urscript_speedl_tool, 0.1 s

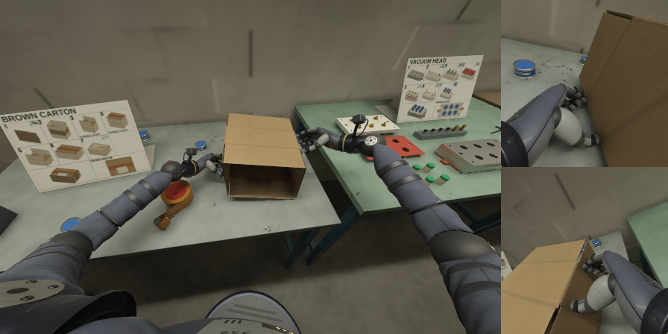R 191 412 507, -90 43 -2, -2 2 100, 70, tips 15 4 125, 21 89 125, 4 90 125, -12 90 122, -27 89 109. L -104 538 498, 83 56 2, 5 -4 -100, 71, tips 15 -3 124, 21 -88 125, 4 -88 125, -12 -83 122, -27 -85 109. Base. Head 9 47. Camera 1357, 0 73 68, 100 0 0

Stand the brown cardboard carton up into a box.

speedl(in_tool([0.000, 0.000, 0.000, 0.00, 0.00, 0.00]), a=5) # right
rq_move(68) # right
set_thumb([0.000, 0.000, 0.000]) # right
set_index([0.000, 0.000, 0.000]) # right
set_middle([0.000, 0.000, 0.000]) # right
set_ring([0.000, 0.000, 0.000]) # right
set_little([0.000, 0.000, 0.000]) # right
speedl(in_tool([-0.021, 0.005, -0.024, 0.00, 0.00, 0.00]), a=5) # left
rq_move(71) # left
set_thumb([0.000, 0.000, 0.000]) # left
set_index([0.000, 0.000, 0.000]) # left
set_middle([0.000, 0.000, 0.000]) # left
set_ring([0.000, 0.000, 0.000]) # left
set_little([0.000, 0.000, 0.000]) # left
set_base([0.000, 0.000, 0.00])
set_head([0.00, 0.00])
